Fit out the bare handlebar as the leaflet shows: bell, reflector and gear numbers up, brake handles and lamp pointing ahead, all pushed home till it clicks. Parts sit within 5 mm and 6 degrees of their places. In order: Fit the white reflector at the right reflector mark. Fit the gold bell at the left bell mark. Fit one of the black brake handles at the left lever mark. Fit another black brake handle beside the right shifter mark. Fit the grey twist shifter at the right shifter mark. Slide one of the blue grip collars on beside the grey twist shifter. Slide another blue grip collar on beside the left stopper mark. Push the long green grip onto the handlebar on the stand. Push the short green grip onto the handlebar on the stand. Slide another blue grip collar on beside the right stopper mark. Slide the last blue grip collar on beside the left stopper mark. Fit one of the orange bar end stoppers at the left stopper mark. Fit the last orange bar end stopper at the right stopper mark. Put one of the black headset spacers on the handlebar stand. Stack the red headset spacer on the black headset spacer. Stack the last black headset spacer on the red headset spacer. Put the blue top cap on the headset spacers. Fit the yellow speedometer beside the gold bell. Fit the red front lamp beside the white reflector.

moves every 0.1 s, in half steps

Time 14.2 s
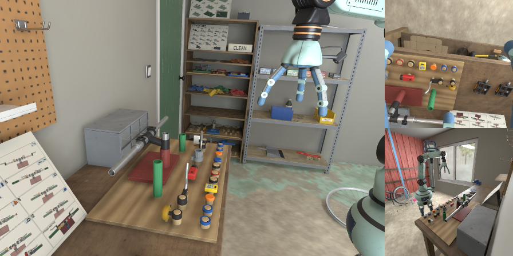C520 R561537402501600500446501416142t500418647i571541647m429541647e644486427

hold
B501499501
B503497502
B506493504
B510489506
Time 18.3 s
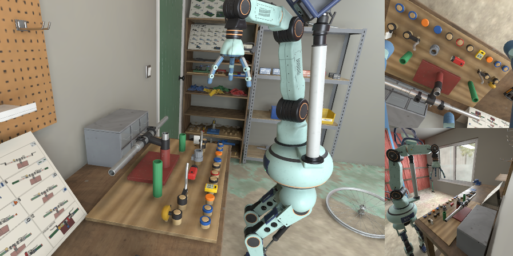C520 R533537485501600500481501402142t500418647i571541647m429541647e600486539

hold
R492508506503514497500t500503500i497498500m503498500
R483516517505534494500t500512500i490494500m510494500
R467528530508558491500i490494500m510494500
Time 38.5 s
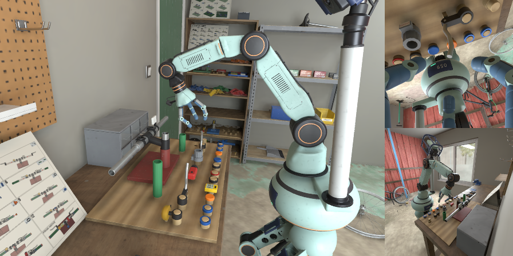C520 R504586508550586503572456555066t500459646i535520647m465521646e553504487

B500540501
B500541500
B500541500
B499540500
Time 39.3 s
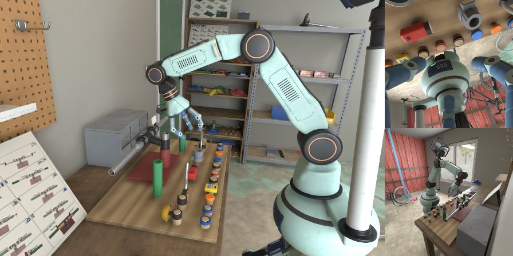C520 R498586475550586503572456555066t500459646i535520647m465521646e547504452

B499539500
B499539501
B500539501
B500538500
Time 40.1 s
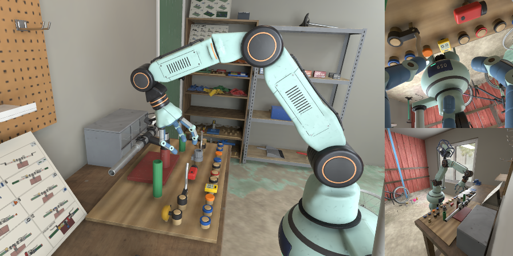C520 R492586442550586503572456555066t500459646i535520647m465521646e541504420

B500534500
B500533500
B500531500
B499530500
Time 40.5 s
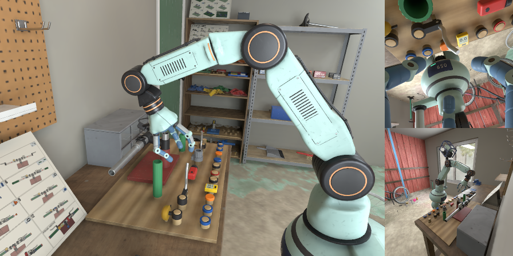C520 R489586428550586503572456555066t500459646i535520647m465521646e538504405

B499529500
B500527500
B500525500
B500524501
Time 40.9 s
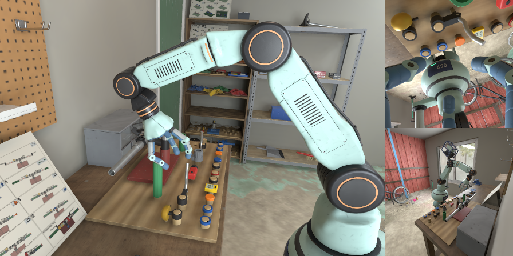C520 R487586416550586503572456555066t500459646i535520647m465521646e536504394

B500523501
B500521500
B500519500
B500517500
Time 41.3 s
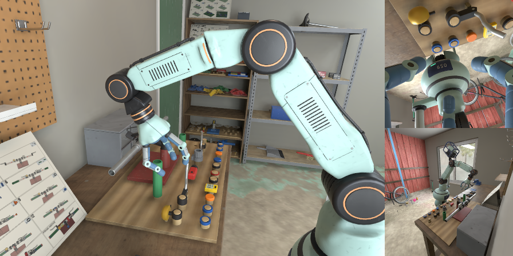C520 R485586406550586503571456555066t500459646i535520647m465521646e534504384

B499515500
B499514500
B500512500
B500511500
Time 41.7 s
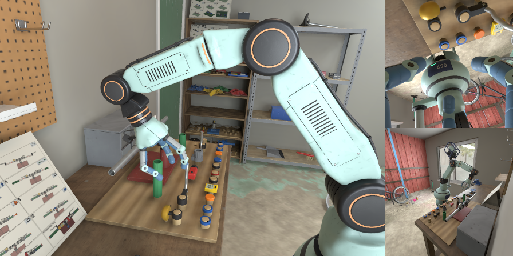C520 R485586401550586503571457555066t500459646i535520647m465521646e533504378

B500509500
B500507500
B500504500
B500502500
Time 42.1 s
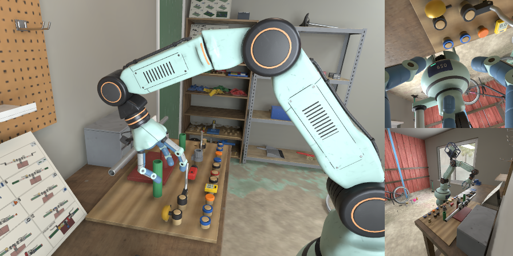C520 R484586397550586503571456555066t500459646i535520647m465521646e533504375

hold
hold
R498526499
R496560499
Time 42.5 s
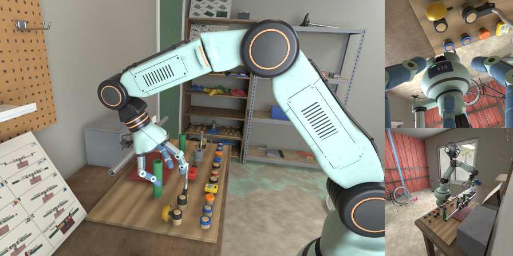C520 R484590397550586503571456555066t500459646i535520647m465521646e532504375

R493600499
R493624499
R496610499502498501500
R500576500
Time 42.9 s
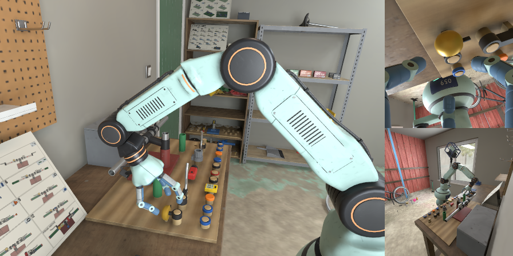C520 R483613397551586504571456555066t500459646i535520647m465521646e524512377

R501536498
hold
R500500500
hold
R502502501
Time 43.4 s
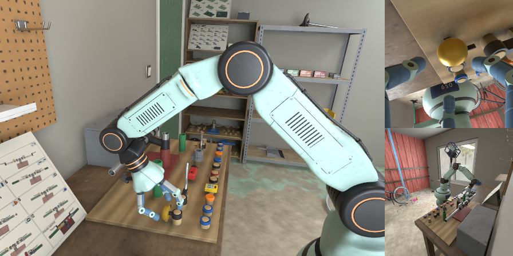C520 R483616397550586504571456555066t500459646i535520647m465521646e522514377

R511510499
R521520497
R527528496498500499500
R528532498
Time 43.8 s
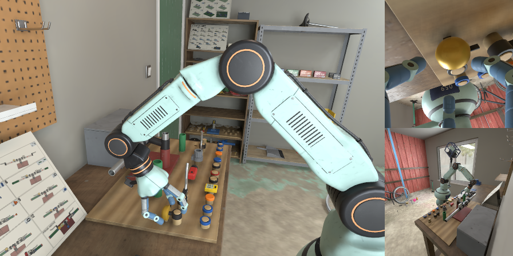C520 R487620397550586504571456555066t500459646i535520647m465521646e523513377

R520526498
R510514501
hold
hold
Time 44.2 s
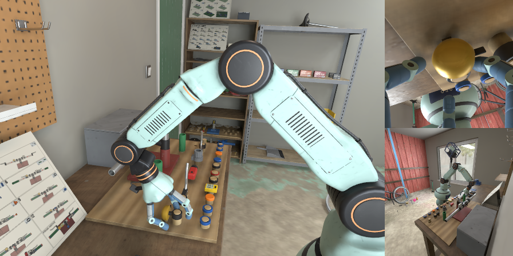C520 R490623397551586503571456555066t500459646i535520647m465521646e523513377

Rt500506500i495497500m504497500
Rt500512500i489494500m510494500
Rt500512500
Rt500512500i489494500m510494500
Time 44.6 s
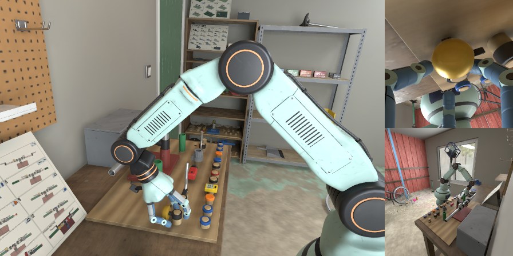C520 R490623397550586504571456555049t500469646i529517647m472516646e523513377

Rt500512500i501500499m510494500
Rt500512500m510494500
Rt500512500m510494500
Rm510494500
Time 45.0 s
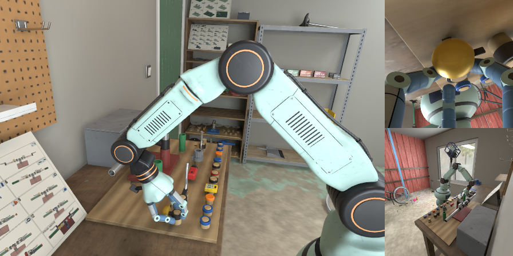C520 R490623397551586504571456555030t500485647i531517647m484509647e523513377

Rt500505500m504498500
Rt500501500m505497500
Rt500504498i495497499m504498498
Rt500509495i487493496m511494493
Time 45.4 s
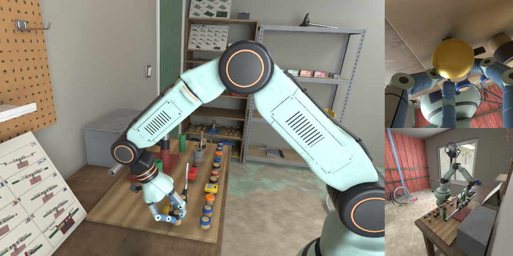C520 R490623397551586503571456555024t500488646i530517646m489506646e523513377

Rt500514493i480489493m516491489
hold
Ri480488492
Rt500511494i480487492m515493491
Ri479487491
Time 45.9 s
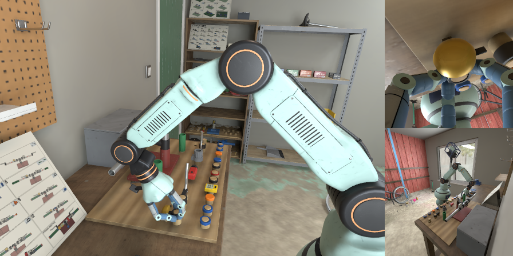C520 R490623397550586503571456555020t500490645i529518646m491504644e523513377

Ri479486491
Rt500512494i478486491m516495491
Rt500512493i478485490m515499492
Rt500509495i481487492m511501495
Rm511502495
R500494500i481486492m512502495
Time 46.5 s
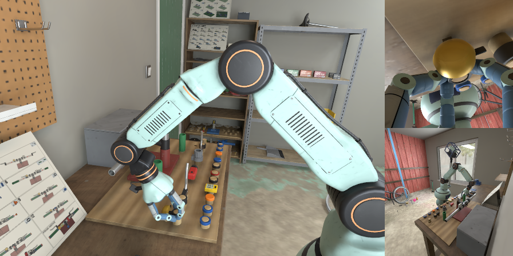C520 R489623397550586503571456555019t500491645i530518646m492502644e523513377

R500484500m512502495
R500470500498496499500t500510495i480486491m513502494
R497462500496488499500t500509495m512502495
R488462498488466495500i479488492
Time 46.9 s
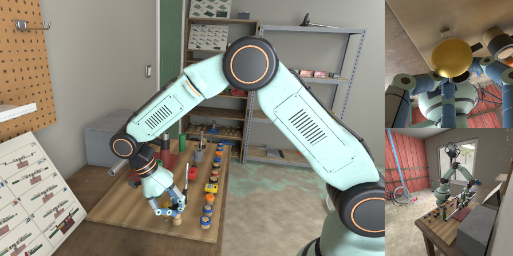C520 R489618397551586504568457559019t500492644i532516646m493504644e525511377

R481466497481440492500t501507496i478489491
R474470496472420487500
R468472494467410483500t501509495i475488490m513500494
R465476494466406479500t501511494i472486488m515499492
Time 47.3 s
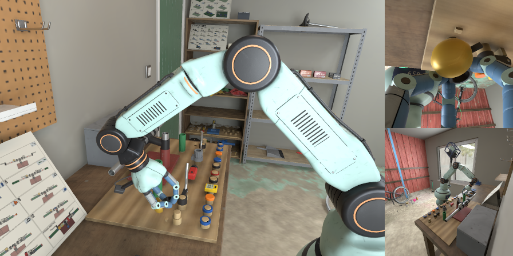C520 R485611396552584514530466589019t500492644i532516646m493504644e524511373

R464478496465404476500t501512493i470485486m517498491
R463480494465406473500t501512493i471485487
R464484493466408469500t501511493i472485487
R462486492467408464500t501511493
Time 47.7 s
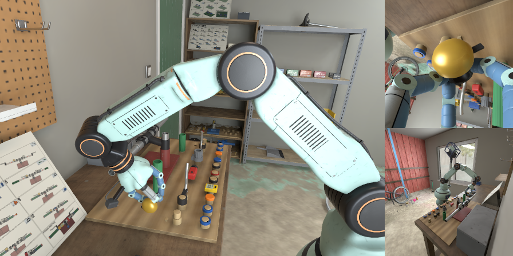C520 R476606396552579532450498587018t500493644i531517646m493504644e520515369

R460486492467408461500t501511493m517499491
R460490495470412458500t501510494i472485487
R458492493470412456500t501510494
R458494493469412450500t501510494
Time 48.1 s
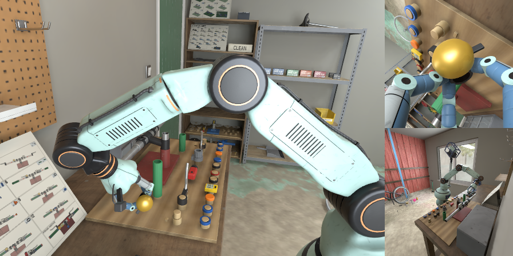C520 R467603394548574547413536533018t500493644i531517646m493504644e515520364

R460494495472416447500t501510495m517499492
R460494495474416444500t501510495i472486487
R460494497477418441500t502510495
R460496497477422438500t502510494m517500491
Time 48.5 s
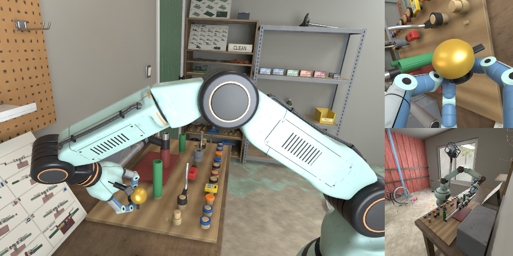C520 R457602394543565562436571471018t500493644i531517646m493504644e510527359

R459496499478422434500t502509494
R459496502480424431500t502509494
R461494503483428428500t502509495m517500492
R462492507484432426500t502509495i472485486
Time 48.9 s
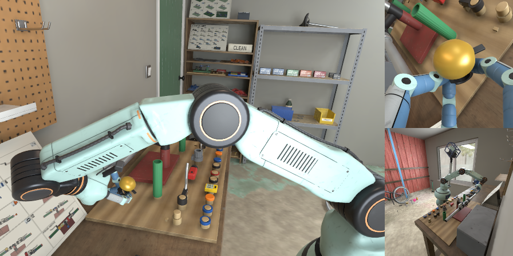C520 R448600395536556575504579439018t500493644i531518646m493504644e506534356

R464492509486438430500t502508495m516501492
R474494506490452447500t502509495
R483496504496468465500t502508495
R493498502500484482500t502508495
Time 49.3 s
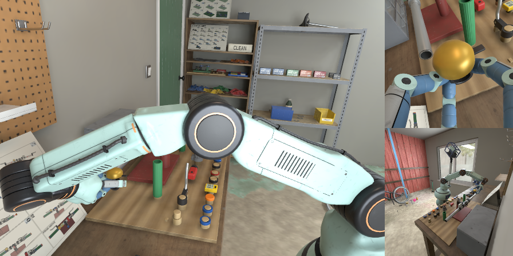C520 R442599396530549582553563443018t500493644i531518646m493504644e505538354

R497500500500496494500t502506497i474487489m513501494
Rt502504498i479489492m510502496
Rt502504498
Rt502504498i477488490
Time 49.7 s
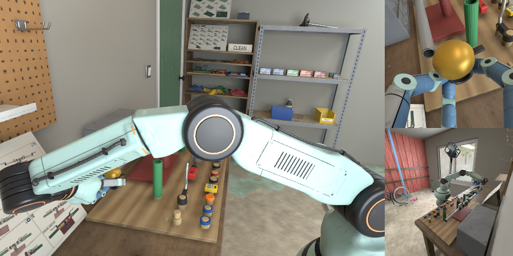C520 R442599396529548583558560445019t500492644i531518646m492504644e505538354

R498500506t502504498i475487489
R492500512503502500500t502505497
R485500524506504500500t502505498i476487490
R478502531506506500500t502505497
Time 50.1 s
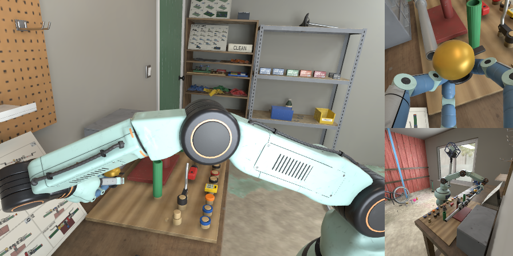C520 R440599399530546583557561445019t500492645i530518646m492504644e503541355

R476502535506508500500t502505497
R477502533506506500500t502505497
R484502525506504500500t502506497i475486489m512502495
R490500518t502505498i477487490m511503496
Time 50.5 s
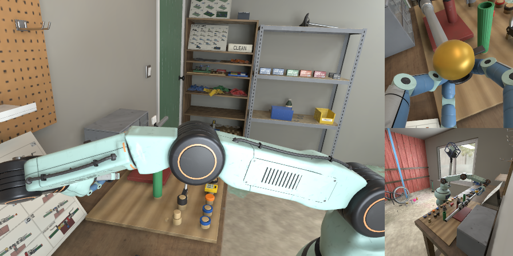C520 R435599406535543583555562444019t500492645i530518646m492504644e499554358

Rt502505497
R499500502501500498500t502505497
Rt502505497
Rt502505498i476487490
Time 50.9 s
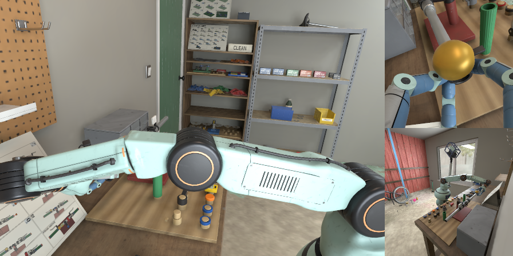C520 R435599407535542583555563445019t500492644i530518646m492504645e498556358

Rt502505498
R502500501t502505497
R500498503499500502500t502505497m512502495
R500498506497498500500t502505497
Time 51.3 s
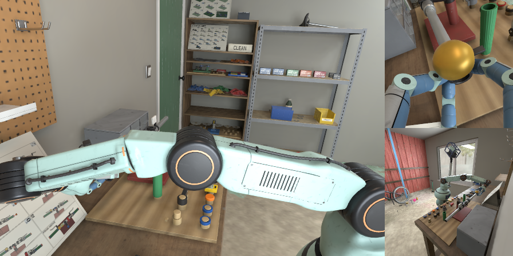C520 R435599407535543583555563445019t500492645i530518646m492504645e498556359

R502498507t502505498
R503500508t502505498i477487490
R502500510t502505497
R501500508t502505497
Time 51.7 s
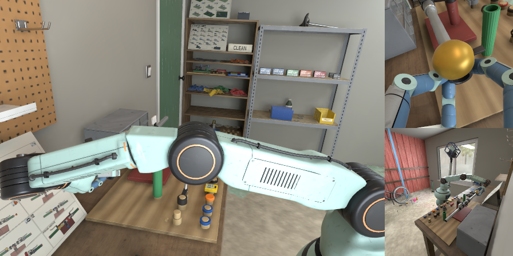C520 R435599409534543583556562445019t500492645i530518646m492504645e499553360

R502500507t502505497
R502500507t502505497
Rt502505497
Rt502505497
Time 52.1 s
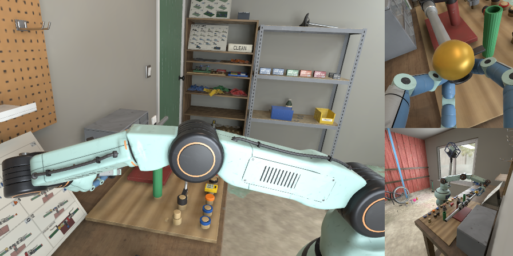C520 R436599411534543583556562445019t500492645i530518646m492504645e499553360

Rt502505498
Rt502505498
Rt502505497
R502498501499500502500t502505497
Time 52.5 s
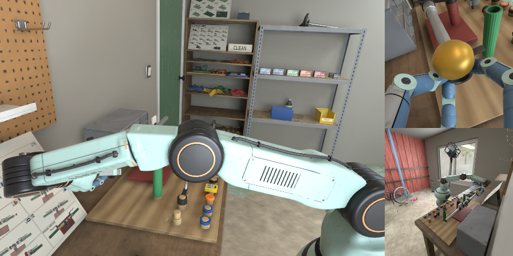C520 R436599411534544583556562445019t500492645i530518646m492504645e499553360

R502498507499500504500t502505497
R503498515498500509500t502505497i476486489
R505498531498498512500t502507497i474485488m514501494
R508496546497498513500t502506497i475486489m513502494
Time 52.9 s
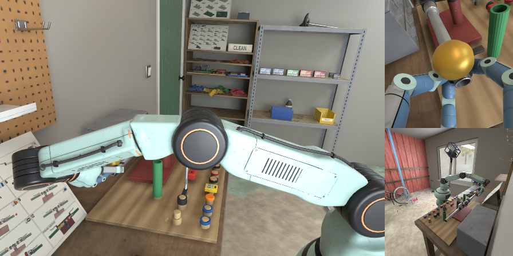C520 R436599416531547583552565444019t500492645i530517646m492504645e501547362

R510498559497498510500t502506497i476487490
R514498567t502507496i476486489m515501493
R513498571499500502500t502509495i473484487m517500491
R513498574t502504498i478487491m512503496
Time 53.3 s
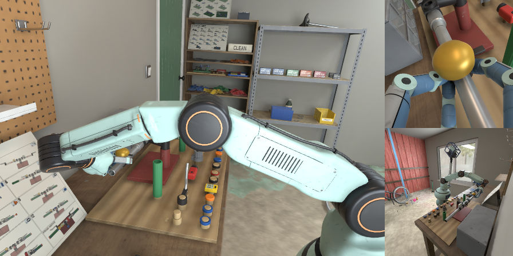C520 R439598431529549582549566443018t500492644i530518646m492504644e503541370

R514500573t502506497m514501494
R514500573t502508496i475485489m516500492
R513498571t502506496i474485488m515501493
R512498566t502504498i478488491m512502495
